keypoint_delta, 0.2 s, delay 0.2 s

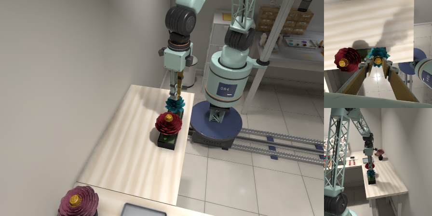R 65 591 705, 0 100 0, 46 0 89, 34. Base. Camera 788, 0 70 71, 100 0 0

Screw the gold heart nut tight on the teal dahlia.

R500500500535500495465500506
